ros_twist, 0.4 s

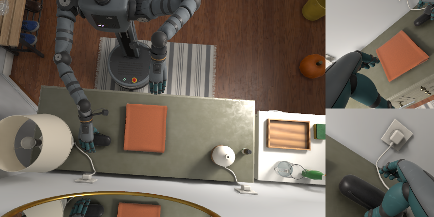R 721 -27 46, 36 9 -93, 93 -1 36, 89, tips 15 -5 124, 21 100 125, 4 98 125, -12 100 122, -28 98 105. L 418 269 246, 0 0 -100, -100 0 0, 96, tips 15 12 123, 21 -106 124, 4 -106 125, -13 -107 122, -28 -104 102. Camera 697 312 1259, -14 1 -99, -7 100 2

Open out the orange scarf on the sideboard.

right_twist: {linear: {x: -0.060, y: -0.002, z: 0.106}, angular: {x: -0.17, y: 0.09, z: 0.30}}
right_gripper: {position: 0.094}
right_thumb: {thumb_x: 0.000, thumb_y: 0.000, thumb_z: 0.000}
right_index: {index_x: 0.000, index_y: 0.000, index_z: 0.000}
right_middle: {middle_x: 0.000, middle_y: 0.000, middle_z: 0.000}
right_ring: {ring_x: 0.000, ring_y: 0.000, ring_z: 0.000}
right_little: {little_x: 0.000, little_y: 0.000, little_z: 0.000}
left_twist: {linear: {x: 0.000, y: 0.000, z: 0.000}, angular: {x: 0.00, y: 0.00, z: 0.00}}
left_gripper: {position: 0.096}
left_thumb: {thumb_x: 0.000, thumb_y: 0.000, thumb_z: 0.000}
left_index: {index_x: 0.000, index_y: 0.000, index_z: 0.000}
left_middle: {middle_x: 0.000, middle_y: 0.000, middle_z: 0.000}
left_ring: {ring_x: 0.000, ring_y: 0.000, ring_z: 0.000}
left_little: {little_x: 0.000, little_y: 0.000, little_z: 0.000}
